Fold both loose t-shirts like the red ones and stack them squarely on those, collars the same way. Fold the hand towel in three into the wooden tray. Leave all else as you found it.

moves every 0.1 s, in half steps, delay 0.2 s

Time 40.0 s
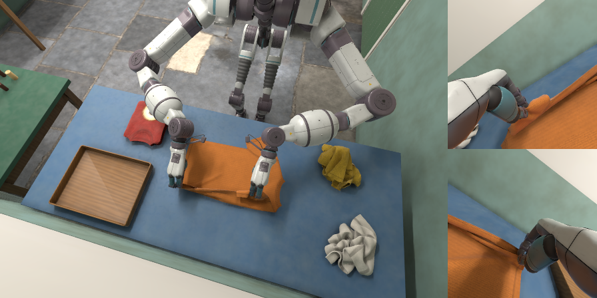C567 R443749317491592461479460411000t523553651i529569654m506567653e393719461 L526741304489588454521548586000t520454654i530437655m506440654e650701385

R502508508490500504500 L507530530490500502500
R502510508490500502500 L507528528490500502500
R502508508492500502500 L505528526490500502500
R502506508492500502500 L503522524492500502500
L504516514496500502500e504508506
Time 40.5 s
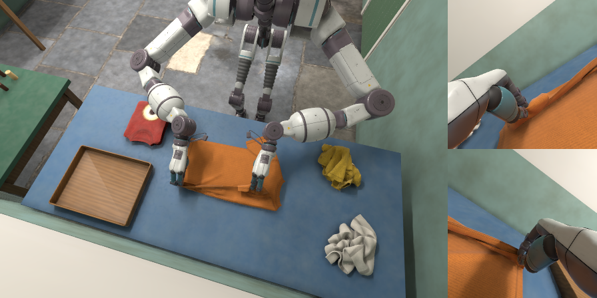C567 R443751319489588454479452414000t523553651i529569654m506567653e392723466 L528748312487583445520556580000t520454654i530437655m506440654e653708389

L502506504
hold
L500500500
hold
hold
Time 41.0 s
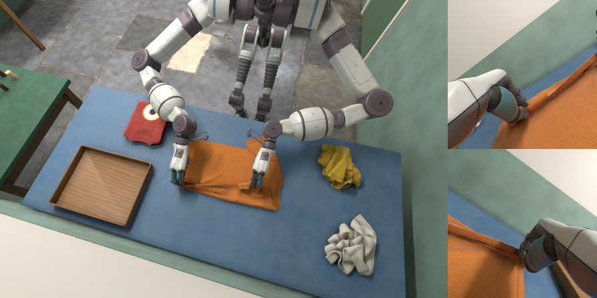C567 R444751320489587451480450416000t523553651i529569654m506567653e392724467 L528750314486581443519558579000t520454654i530437655m506440654e654709390

hold
Rt501514494i500487495m500496498 Lt503473490i499515494m501506496
R500498500t500505499i500493498m500500499 L500498500t502481494i499509496m500502498
Rt499491502i501503500m500507501 L500496502t501494498i499498499m500494499
R500496500m500505501 Lt501495499i499494501m500496500
R500496500t499487502i501507500m500508502 L500496502t501498499i499494499m500492500
R500496500t499494501i500503501m500502501 Lt501498499i499498498m500496500
R500496500t500494501i500505501m500504501 L500496502t501502499i499496498m500493500
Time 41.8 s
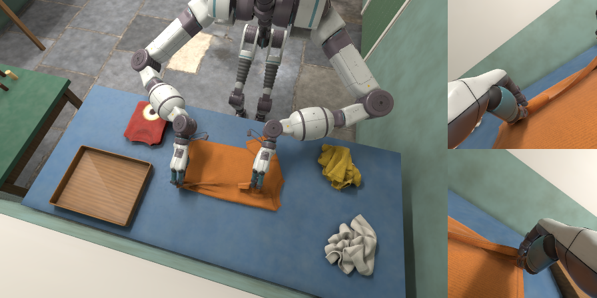C567 R444751320489587451480450416007t522545653i530572654m506573654e392723467 L528750314486581443519558579000t521452654i530431656m506434654e654709390

R500496500t500498500i500501500m500501500 L502496502i500497499m500498501
R500496500t500495500i500505500m500505500 L502494502t501506500i500494499m500496500
R500496500t500499500i500501500m500501500 Li500498501m500498500
R500496500t500497500i500503500m500504500 L500496502t500507501i500496501m500495500
R500496500t500499500m500501500 Lt500504500i500499501m500497500
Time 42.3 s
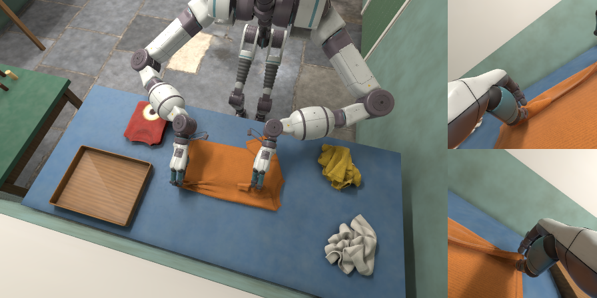C567 R443750320489587451480450416020t521538653i530578655m506578655e392723467 L528748315486581443519558579009t522456653i530426653m506428654e655708390

R500496500t500495500i500505500m500505500 L500496500t500506500i500496500m500494500
Rt500493500i500507500m500507500 L500496500t500507500i500493500m500492500
Rt500490500i500510500m500510500 Lt500510500i500490500m500490500
Rt500489500i500511500m500511500 Lt500511500i500489500m500489500
Rt500489500i500511500m500511500 Lt500512500i500488500m500489500
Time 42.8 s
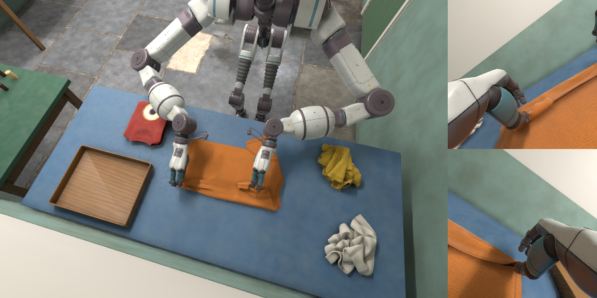C567 R443749320489587451480450416034t521531653i530585655m506585655e392723467 L528748315486581443519558579027t522466653i530418654m506418654e655708390

Lt500511500i500489500m500489500
hold
hold
hold
hold
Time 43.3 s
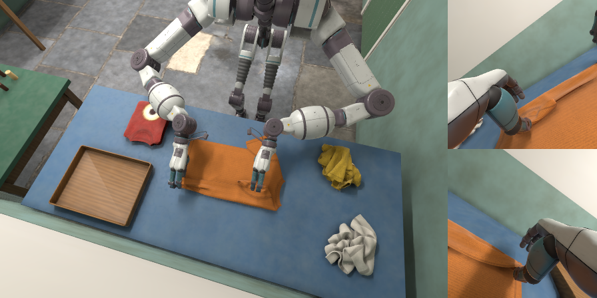C567 R443749320489587451480450416055t521520653i530596655m506596655e392723467 L528748315486581443519558579055t521479653i530404654m506404654e655708390

R504480510504492504500t500498500i500502500m500502500e486474502 L502488508504504498500t500502500i500499500m500499500
R507462522510486508500t500499500i500501500m500501500e474452505 L504474514508508494500
R507444530512482510500t500496500i500504500m500503500 L507458520510510492500t500503500i500497500m500498500
R509446532514480508500t500499500i500501500m500501500 L505456522512512492500t500501500i500498500
R507450532514478508500t501496500i500504500m500504500 L507456520514512492500t500503500i500497500m500497500
R509458534516476511500t501499500i500501500m500501500 L505458520516512493500t500501500i500499500m500499500e522452499
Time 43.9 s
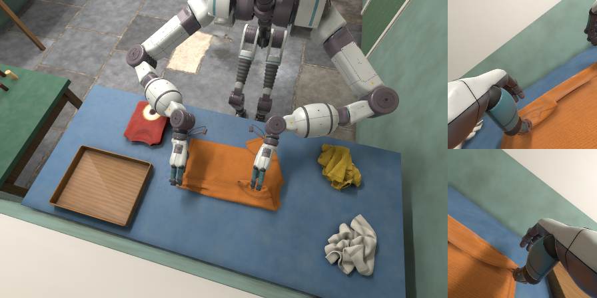C567 R445742324488589455491454412060t521518653i530598655m506598655e387713468 L529742318487584448525553581059t521482653i530402654m506402654e658702390

R509476536512476512500t500495500i500504500m500504500 L505460524516514493500t500503500i500497500m500497500e518448499
R511490538506474514500t500499500i500501500m500501500 L507464526516514491500t500501500i500499500m500499500
R511500540499474516500t500496500i500504500m500504500 L507478530514516490500t500504500i500496500m500496500
R513504540497472518500t500499500i500501500m500501500 L507488532510518490500t500501500i500499500m500499500
R511506540497472518500t500495500i500504500m500504500 L509498536508518488500t500504500i500496500m500496500
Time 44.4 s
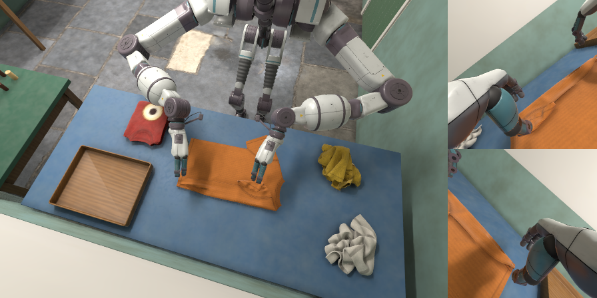C567 R447735334486591460515462409067t521515653i530602655m506602655e381704473 L531733325488591461539541583064t521484653i530400654m505399654e663691390

R511504540497472518500t500499500i500501500m500501500e481472535 L509500538506520488500t500501500i500499500m500499500
R511506542497472518500t500496500i500504500m500504500e481470535 L511504542504522488500t500505500i500496500m500496500
R511506542497472520500t500499500i500501500m500501500 L511506544504522488500t500501500i500499500m500499500
R513508542497472520500t500495500i500504500m500504500 L508508548504522488500t500504500i500496500m500496500
R511508540497470520500t500498500i499501500m500501500 L510510548504522488500t500501500i500499500m500499500e516480513
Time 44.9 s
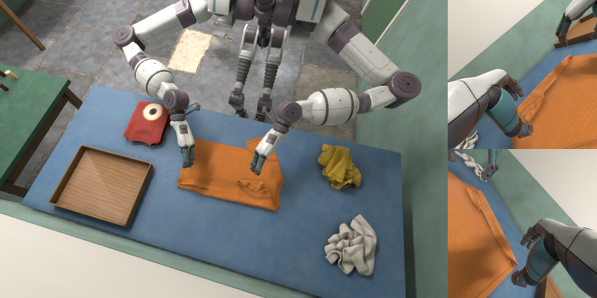C567 R450736344482586453543464417074t521511653i530605655m506606655e377698482 L533733335491594468557532576072t521488653i530395654m505395654e668686393

R509510540497470518500t500495500i499504500m500504500 L510510550504522488500t500504500i500496500m500496500
R511510542497472518500t500499500i500501500m500502500 L510508550504522488500t500501500i500499500m500499500
R511510542497472518500t500496500i500505500m500505500 L510512552504522488500t500504500i500496500m500496500
R511510540499472520500t500498500i500502500m500502500 L510512552504520488500t500501500i500499500m500499500
R509508538499472520500t500495500i500505500m500505500 L510512552504520488500t500504500i500496500m500496500
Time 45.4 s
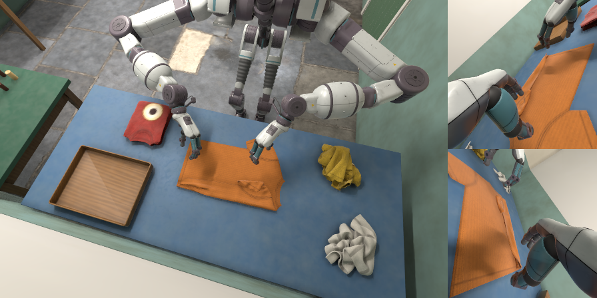C567 R453738355479581445568471432082t521507653i530609655m506609655e374692491 L536735348496596471573523564079t521491653i530392654m505392654e673683397

R511510538497472518500t500498500i500502500m500502500 L510512550504520488500t500501500i500499500m500499500e510484508
R509510538497474518500t500495500i500505500m500505500 L510512550504520488500t500504500i500496500m500496500
R509508536497474516500t500498500i500502500m500502500 L508510548504520488500t500501500i500499500m500499500
R507508536499476516500t500495500i500505500m500505500 L508512548504520488500t500505500i500496500m500496500
R509510534499476516500t500498500i500502500m500502500 L509510544504518490500t500502500i500499500m500499500
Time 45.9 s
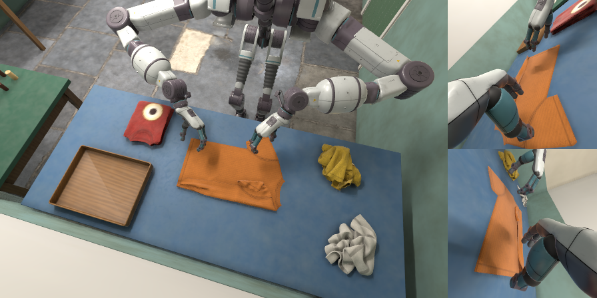C567 R456740364480576438586483451093t521502653i530615655m506615655e372687497 L539738361501597474585513551087t521495653i530388655m505388654e676680399

R509508532499476516500t500495500i500505500m500505500 L509510542504516490500t500505500i500496500m501496500
R507506530497478516500t500498500i500502500m500502500 L509508540504516490500t500501500i500499500m501499500
R507506530498480514500t500495500i500505500m500505500 L507508536504516490500t500504500i500496500m500496500
R507506528500482512500t500496500i500504500m500504500 L505508534504514492500t500506500i500494500m500493500e498486498
R503504516500488508500m500504500 L503506522t500508500i500492500m500491500e498488498
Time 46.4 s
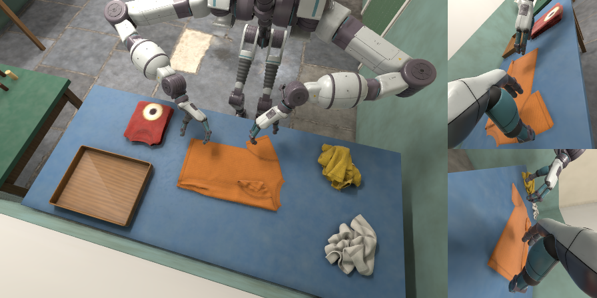C567 R458742372482571432595496470103t521496653i530620655m506620655e371683501 L541741373506597476593503537094t521500653i530385655m506385654e677679401

Re500490498 Li500494500e500496500
Lm500497500
hold
hold
Lt501501500i499499500m500508500
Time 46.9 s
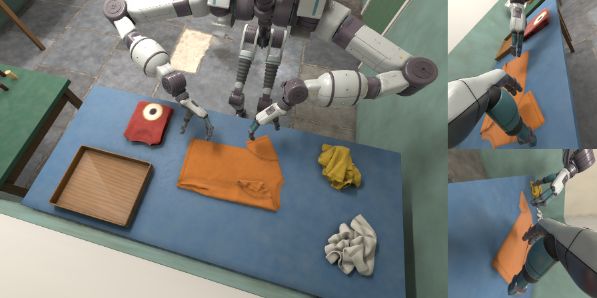C567 R459742375484570431597500477111t521492653i530624655m506624655e370681502 L542742376507597477595500532111t521508653i530376655m506376654e677678400

Lt501503500i496497500m500534492
Lt500504499i493496499m501561466
Lt500504499i493496499m502558448
Lt500503499m501534453
Lm500511471
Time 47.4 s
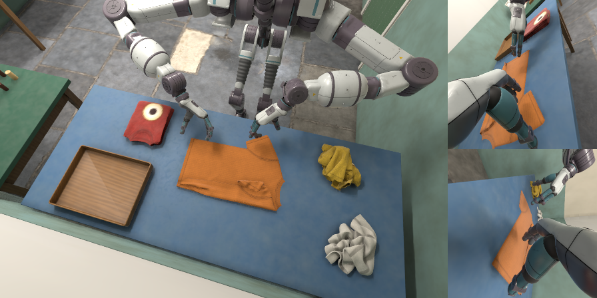C567 R458742375484571431597500477112t521492653i530624655m506624655e370681502 L542742376507597477595500532088t521512652i524372654m507434624e677678400

Lm501503488
Lm501501494
hold
hold
Rt501499500i498501500m500486498 Lm500500499
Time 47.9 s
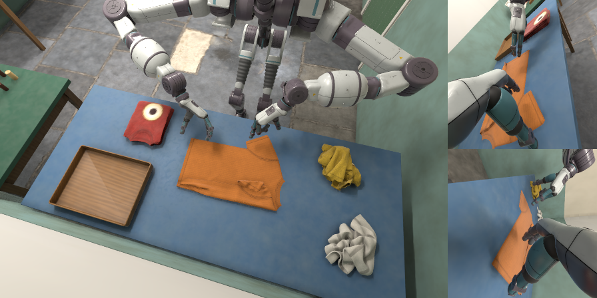C567 R458742375484570431597500477112t521492653i530624655m506624655e370681502 L542742376507597477595500532085t521514652i522372653m509446594e677678400

Rt500497499i495503499m500459487
Rt500495499i493505499m502438461
Rt500495498i494504498m503447445
Rm503471453
hold
Rt500499500m500498491
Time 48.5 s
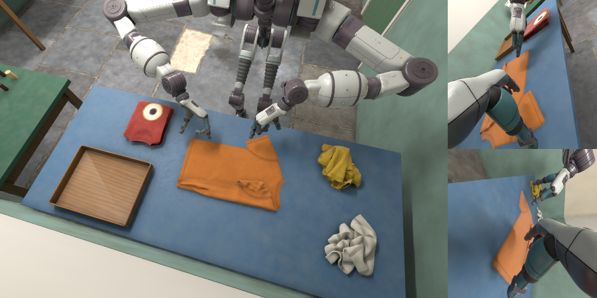C567 R458742375484570431597500477085t521487652i523628654m508558609e370681502 L542742376507597477595500532085t521514652i522372653m509446593e677678400

hold
Rm500500499
hold
hold
hold
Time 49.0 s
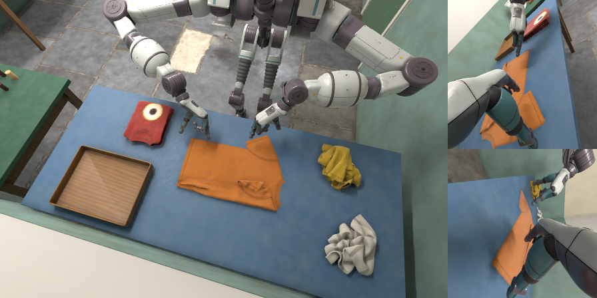C567 R458742375484570431597500477083t521486652i522625654m508554593e370681502 L542742376507597477595500532085t521514652i522372653m509446593e677678400

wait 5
R500504500t500501500i499498500 L500504500t500494501i500501500
R502508500t500504501i499495500 L498508500t500491501i499504501
R502512500500500498500t500507501i499493500 L498510500t500488501i499507501
R500512500t500510501i500494499 L498510500t500489501i500507500
R500512502t500511500i500495498 L498512500t500489500i500508499
R502512502t500511500i500494499 L498512500t500489500i500506498
R502512500t500511500i500493500 L498512500t500488500i500506499
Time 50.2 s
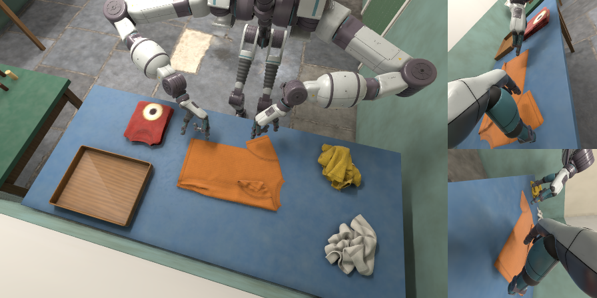C567 R459745375484571431597499477066t521497653i521613655m508554593e370682502 L541744376507597477595500532063t522499653i522385656m509446593e676679400

R500510500t500511500i500491500 L498510500t500488500i500507500
R500510500t500511500i500489500 L498510500498502502500t500489500i500510500
R502512502500500498500t500512500i500489500 L500510500t500490500i500511500
R502512500t500511500i500489500 L500512502t500491500i500511500
R502512500t500510500i501489500 L498512500t500492500i500511500
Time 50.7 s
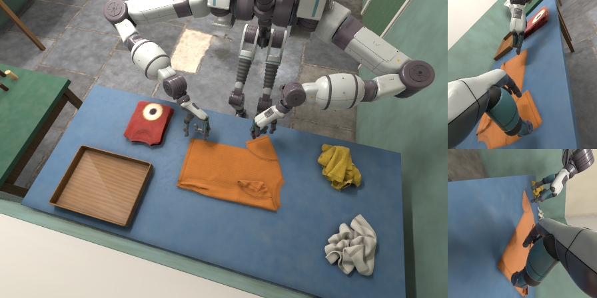C567 R459748375485571431597499477043t521513653i521599655m508554593e371683501 L541747376507597477595501532040t522482653i522398654m509446593e676681400

R500510500t500509500i501489500 L498512500t500492500i501511500
R500510500t500509500i501494500 L498510500t500492500i501511500
R500510500t500500501i500499500 L500510502500500502500t500497499i500505499m500500499
R500512500t501504500i501493499m500500499 L500510502t500502500i499500500m499500500
R500512500500500498500t500499500i500498500m500501500 L500512500t500501500i500501500m500500501
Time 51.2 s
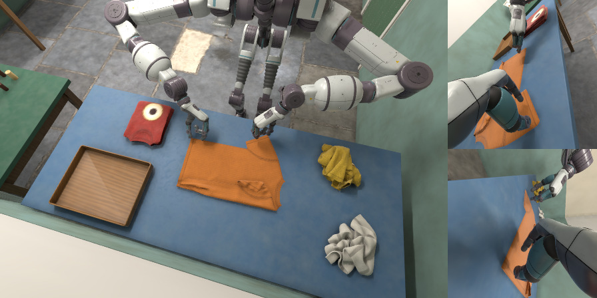C567 R459751375485571431597498477024t521526653i523587655m509554593e371684501 L540750376506597477595502532021t522470653i522413654m509446593e676682400

R500512500t500504500 L498512500t500499500m500500501
R500512500t500503500i500499500 L500512500t501488498i502512498m500500497
R500512500t500511498i501491498m500500497 L500510500t500498500i500501500m500500499
R500510500t500502500i500501500m500499500 L500510500t500496500i500504500
R500510500t500501500 L500510500t500491498i501508498m500500498
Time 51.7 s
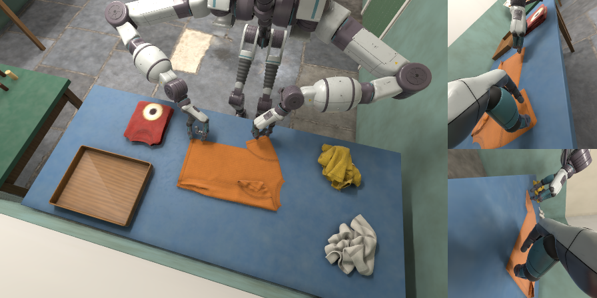C567 R459754375486571431597498477018t522530653i523582654m509555592e371685501 L540753376506597477595502532013t522465652i523419654m508446591e676684400

R500510500i499506501m500500502 L500512500t500501500i500499500m500500501
R500510500 L500510500t499504501i499496501
R502510500 L500510500
R502510500 L500510500
R500510500 L500510500i500499500
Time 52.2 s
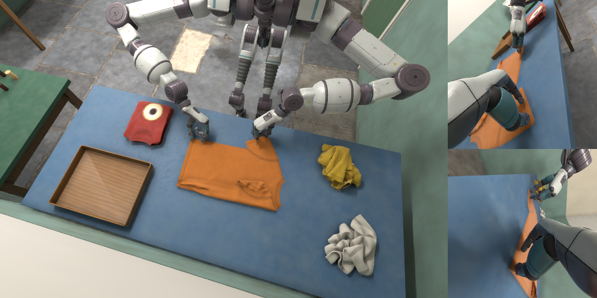C567 R459756375486571431597498477018t521531653i523585655m509554593e371687501 L540755376506597476595502532016t521468653i523416655m509446592e676685400

R500508500 L500510500
R500506502
Rt500499500
Li500499500
Rt501499500 Lt502501500
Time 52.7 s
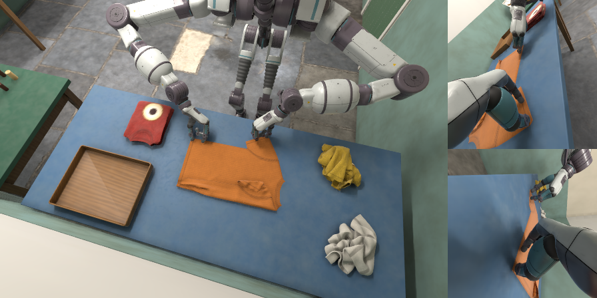C567 R459758376486571431597498477018t520531653i523585655m509554593e371687500 L540757376506597476595502532018t520469653i523415655m509446593e675686400

hold
R502504498t502499500
R504506498t502501500i500499500 Lt501498500i500501500
R506504496t501502500i500498500 Li500502500
R508504496t502510498i501491498m500500497 Lt501491498i501508498m500500498
R508506498t503518496i503484496m500499496 Lt502482496i502516496m500501496
R506506498t503524493i503478493 Lt503476493i503522493
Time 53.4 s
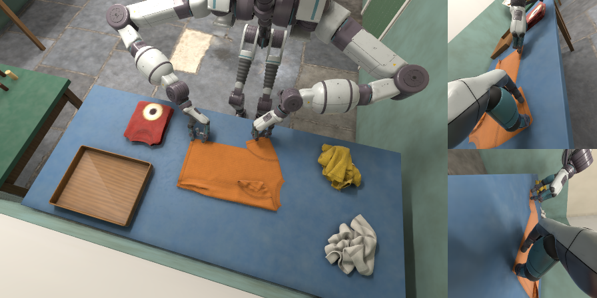C567 R461758375485571431597498477015t520533653i523582654m509555593e372688500 L540757376506597476595502532016t521468653i523417654m509446592e675686400

R504504498m500500496 Lm500500496
R504504498t501512497i502487496m500500496 Lt501491498i501509498m500500496
R504504498m500500496 Lt500499501i500501501m500500496
R506504498t501510497i502489497m500500496 Lt500502501i500499501m500500496
R506506498t501512496i502487496m500500496 Lt500499500i500501500m500500496
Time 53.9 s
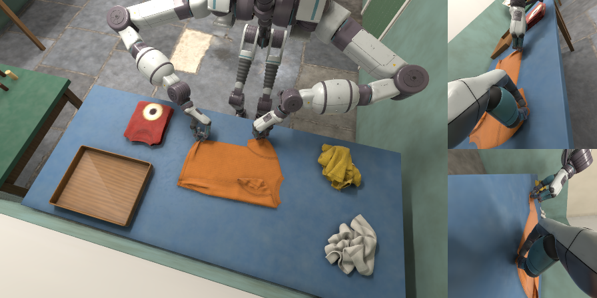C567 R462758375486571431597497477000t522549649i525568651m509554586e372689498 L540757376506597476595502532000t523452650i525431652m509446586e676686400

R508506498t501513496m500500496 Lt500498500i500502500m500500496
R508506498t501514495i502486495m500500496 Lm500500496
R508506498500500500500t502515495m500501497 Lm500499497
R504506498t502516495i503485494 Lt500496499i501504499
Rm500502498 Lt500493498i501507498m500498499
